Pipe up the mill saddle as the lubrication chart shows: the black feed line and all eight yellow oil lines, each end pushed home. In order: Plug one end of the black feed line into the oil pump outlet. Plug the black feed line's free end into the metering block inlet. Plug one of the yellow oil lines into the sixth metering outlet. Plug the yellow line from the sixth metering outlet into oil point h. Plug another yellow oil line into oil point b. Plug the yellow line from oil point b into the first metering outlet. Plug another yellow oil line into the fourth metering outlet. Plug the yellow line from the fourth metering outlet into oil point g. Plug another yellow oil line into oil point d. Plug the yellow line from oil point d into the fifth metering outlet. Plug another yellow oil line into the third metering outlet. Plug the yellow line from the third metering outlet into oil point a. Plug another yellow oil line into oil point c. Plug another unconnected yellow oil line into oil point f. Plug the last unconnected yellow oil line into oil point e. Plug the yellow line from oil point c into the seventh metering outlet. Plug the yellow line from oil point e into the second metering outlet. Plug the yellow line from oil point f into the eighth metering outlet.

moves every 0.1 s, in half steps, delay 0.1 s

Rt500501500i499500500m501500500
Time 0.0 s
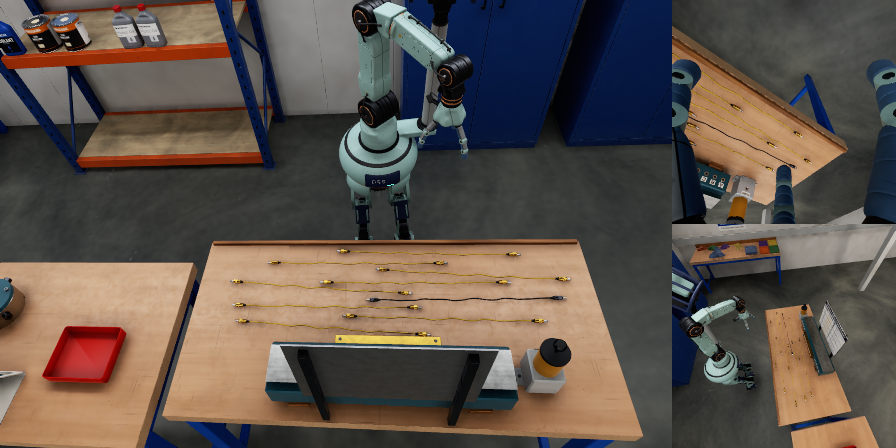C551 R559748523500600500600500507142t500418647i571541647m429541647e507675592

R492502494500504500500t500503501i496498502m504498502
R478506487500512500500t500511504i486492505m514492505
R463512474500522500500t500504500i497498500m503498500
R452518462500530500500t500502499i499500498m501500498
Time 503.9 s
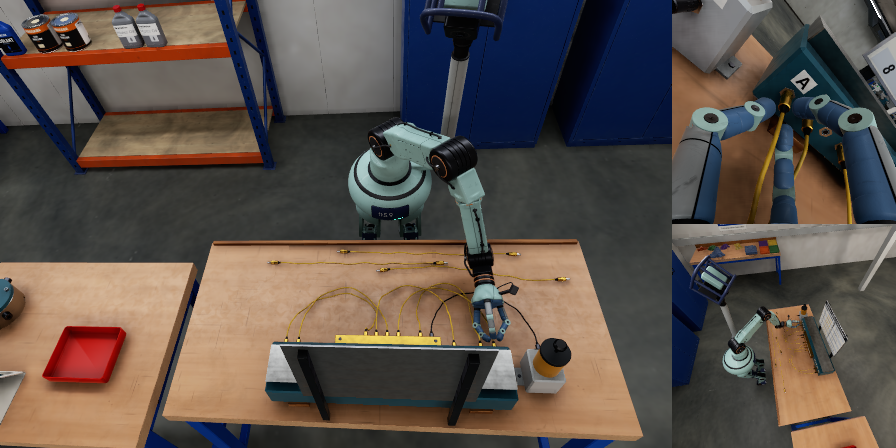C551 R578814389498517401404473497019t500483647i515508646m484509647e555727481

R506446523m501500500
R504440524
R502442523
R508460516503494503500
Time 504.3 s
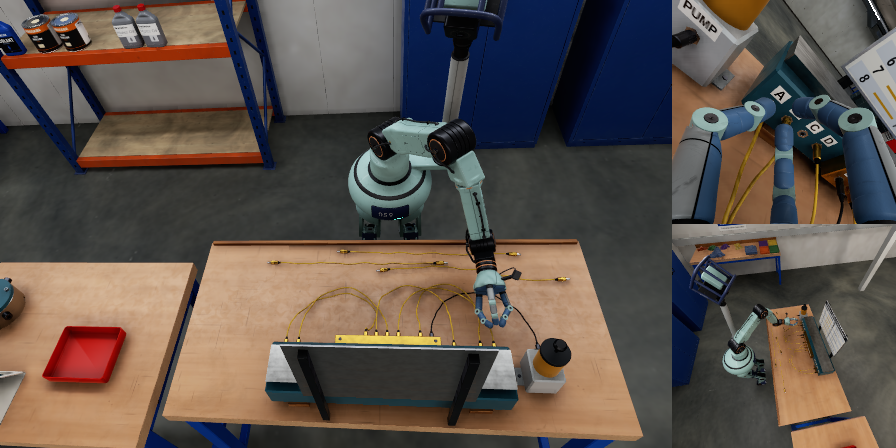C551 R579802394498517401404473497019t500483647i515508646m485509647e554717486

R515484512504486505500
R520494514505478509500
R527494520509472512500m499500500
R530492523511470513500
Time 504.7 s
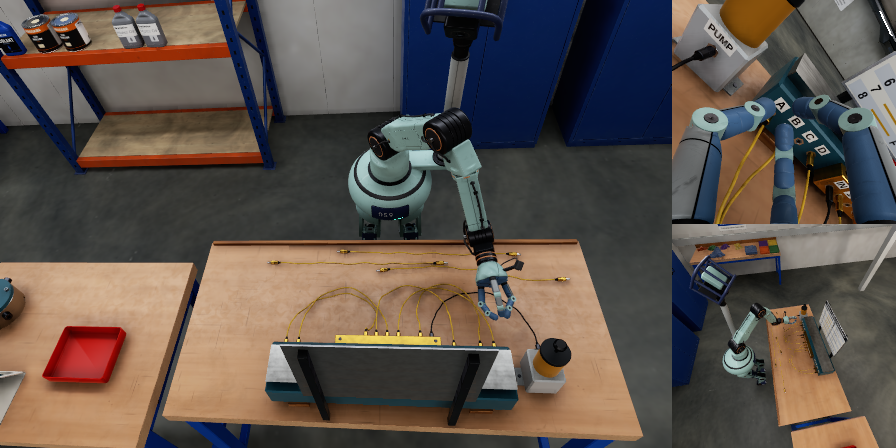C551 R583798398509520403406468484019t500483647i515508646m485509647e551710491

R530494525511468513500
R528496524509468514500
R527498522509468514500t500499500i500501500
R529496521511468513500
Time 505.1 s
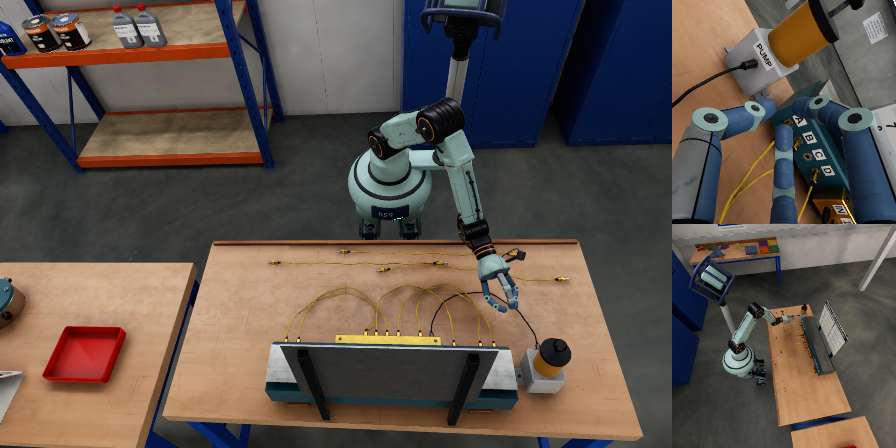C551 R590797403529529409417461461019t500483647i515508646m484509647e546704494

R530496523511468513500
R532492522511468513500
R532494522511468513500
R530496523511468513500
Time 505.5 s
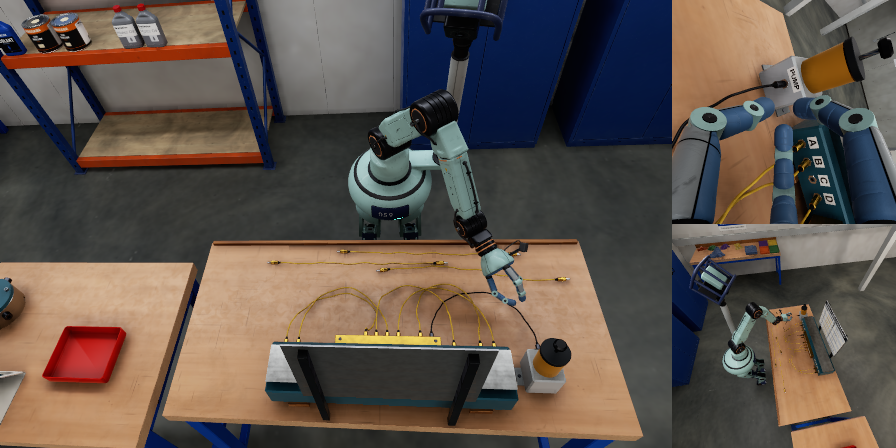C551 R598797409546540421433457440020t500482647i515509646m484509647e542699497

R530500523509468514500i501500500
R532504524509468512500
R537508525508468510500
R540512528505466509500
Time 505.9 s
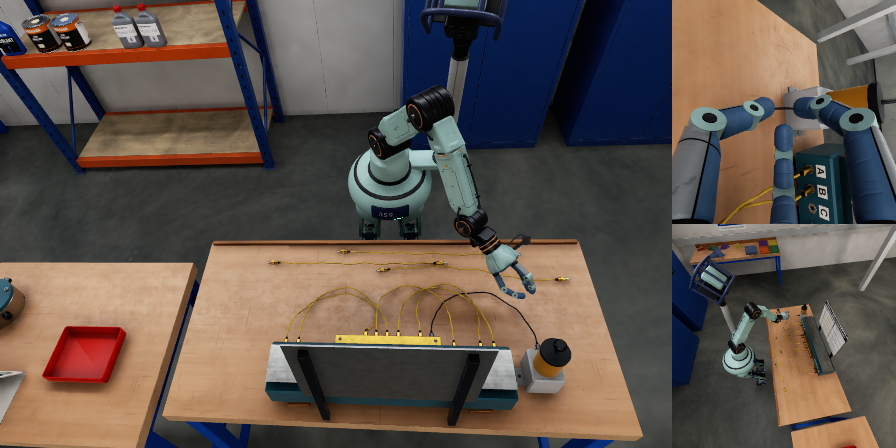C551 R605797414558550436453456423020t500482647i516509646m484509647e540697499

R541514532505464507500
R542516534504464505500
R542514534504464505500
R545514535505464507500
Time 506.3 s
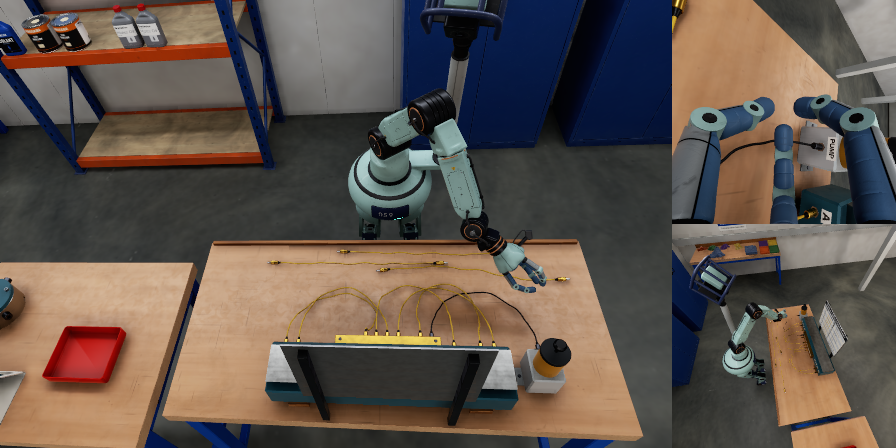C551 R614801422570555454477457413021t500482647i516509646m484509647e541699498

R545516535505464507500
R547520534505464507500
R547522534504466505500
R553524534504466505500
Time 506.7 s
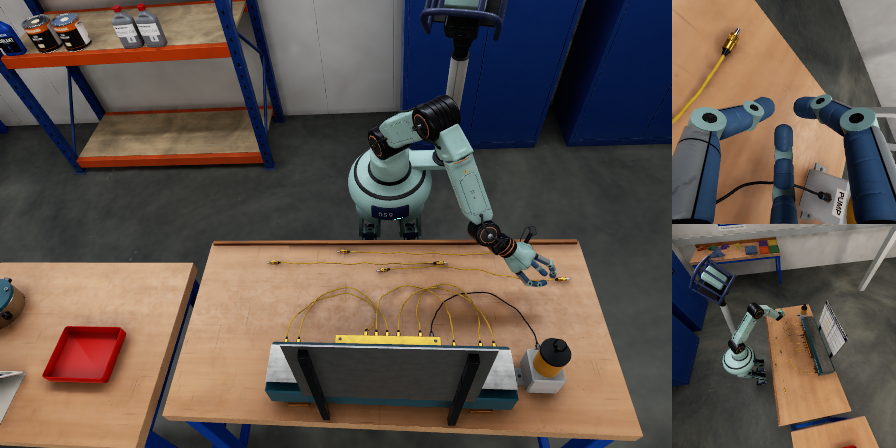C551 R624804430576560475503459409021t500482647i516509646m484509647e544702495

R559528532502468506500
R564538530502470506500
R566548529502472506500
R551556522499480504500
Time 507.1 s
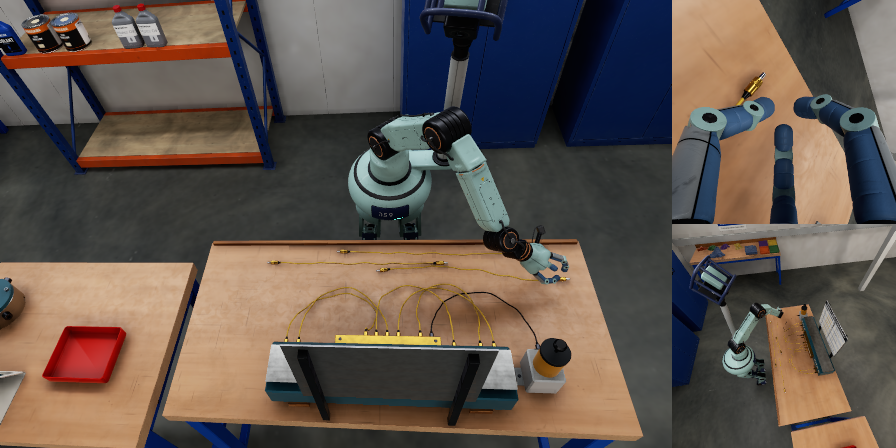C551 R638812437577563495526461411021t500482647i516509646m484509647e551710491

R531554514500490500500
R515544507
R509530501500500500500
R504516501
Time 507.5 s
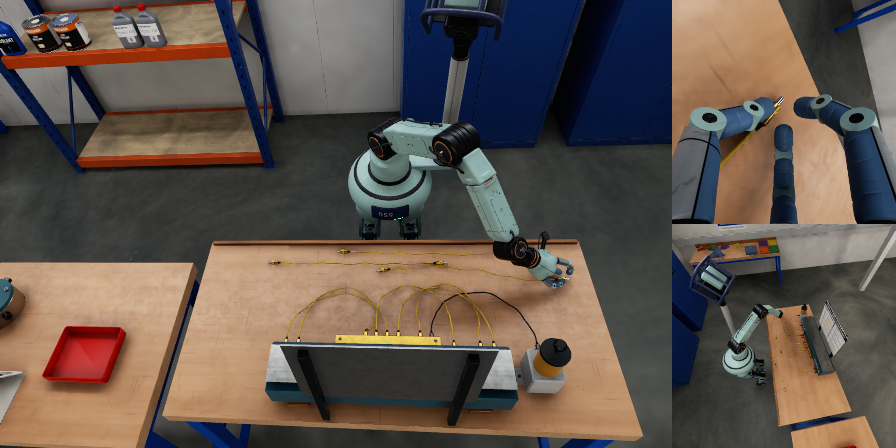C551 R644822440577564500532462413021t500482647i516509646m484509647e558719487

R500504500
hold
hold
R502508499
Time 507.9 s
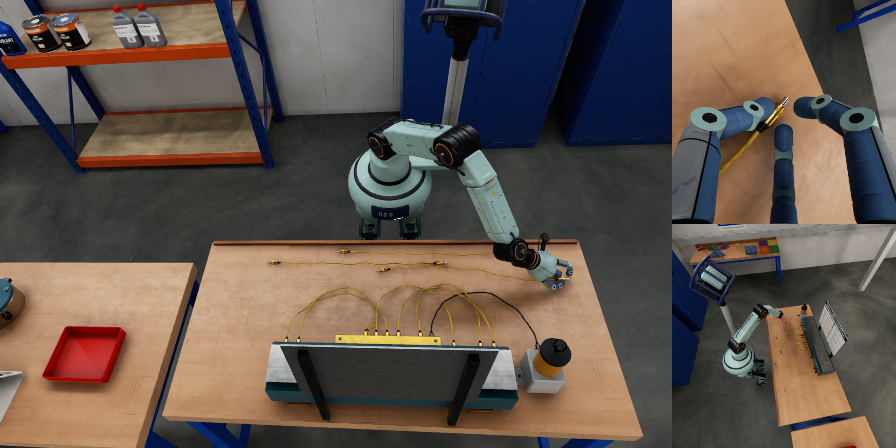C551 R644824440577564500532462413021t500482647i516509646m484509647e558720486

R504516499500502500500
R504514499
R501510502
R500508500
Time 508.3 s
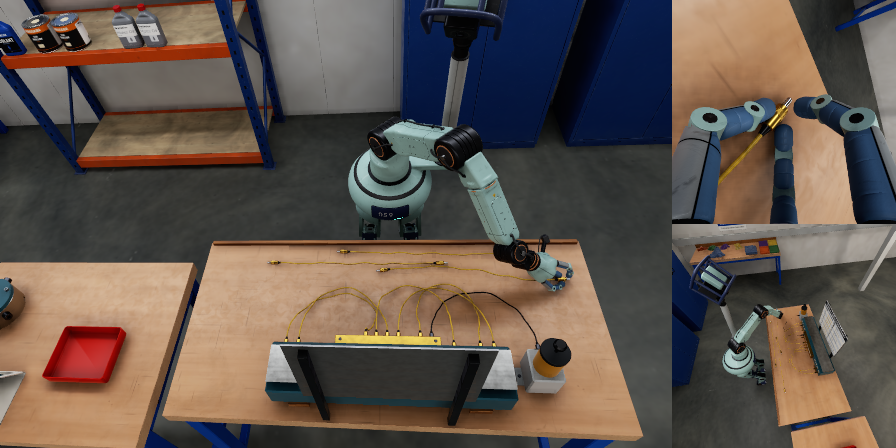C551 R645826440577564499531462413020t500483646i516509646m484509647e559722486

Rt500497501m499500500
hold
Rt500502501i496498500m503497500
Rt500503501
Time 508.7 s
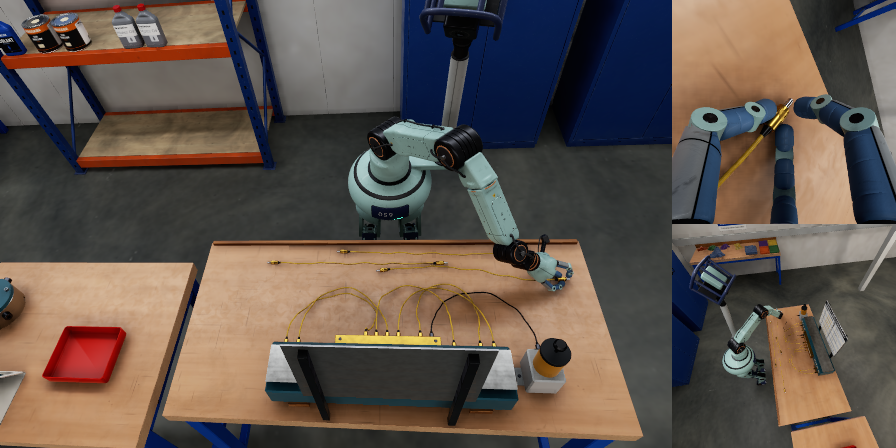C551 R645826440577564500531462413019t500484646i516509646m485509646e559722486

Ri496498500
Rt500500499i498499498m502498498
Rt500501498i496498497m504497497
Rt500501499
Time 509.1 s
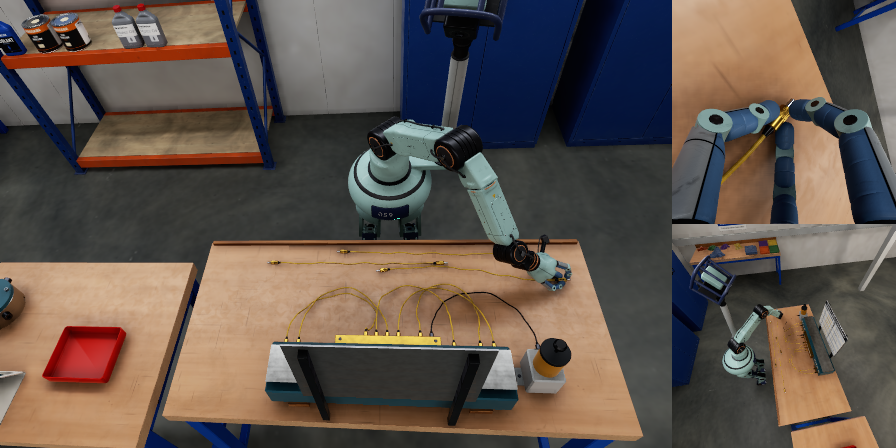C551 R645826440577564499531462413012t500487646i512507645m487508646e559722486

R500504500t500503500i497498499m505496498
hold
hold
hold
hold
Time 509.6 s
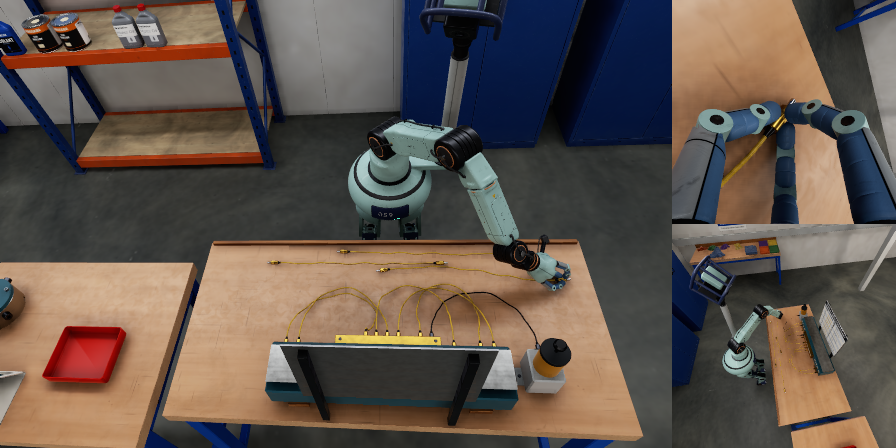C551 R645826440577564499532462413008t500488646i508505644m488509646e559722486

R493502505500498500500
R483502511500496500500m504494497
R467502521500494500500
R455502529500490500500
R452502531500488500500
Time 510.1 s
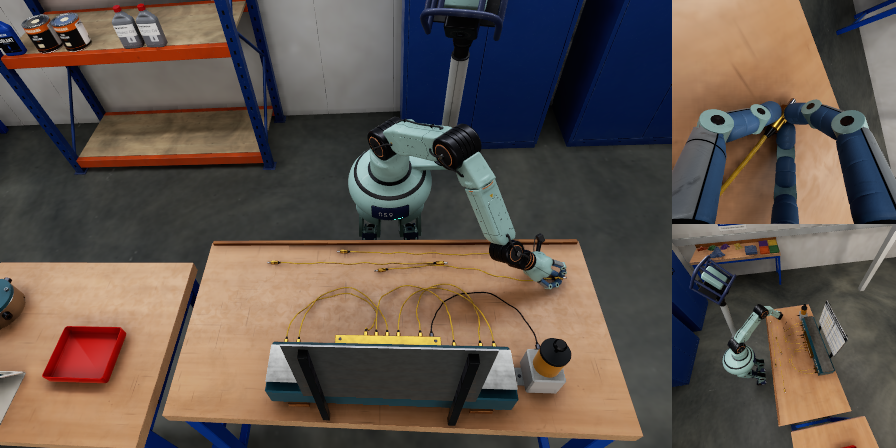C551 R641826442577564501534462414008t500489646i508505644m488509646e557720486

R450504531501488502500
R450504533501490502500
R450502533500490500500
R461504527500490500500
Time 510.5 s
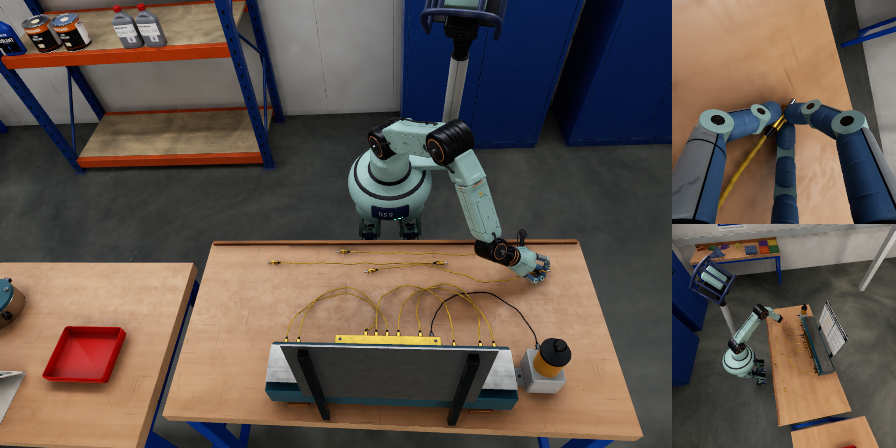C551 R630826449576564507540461417007t500489645i508505644m488509646e552716486

R470504517501492502500
R484504508
hold
hold
